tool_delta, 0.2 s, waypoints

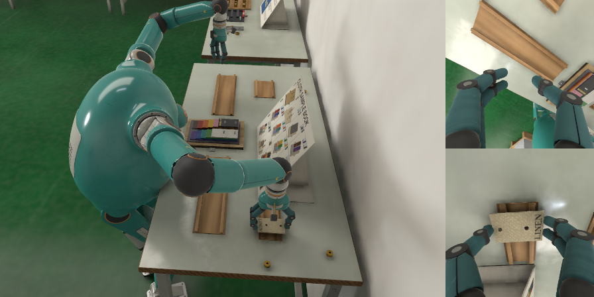R 159 930 747, 0 100 1, -100 0 7, 82, tips 0 -53 145, 12 46 147, -12 46 146. L -8 770 1578, 0 100 0, 44 0 -90, 40, tips 0 29 145, 12 -28 146, -12 -28 146. Base. Camera 1813, 1 64 77, 100 -1 0

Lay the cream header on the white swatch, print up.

R490512467500500500485t500506500i500496500m500497500 L500500500500500500499t500500500i500500500m500500500 B500500500
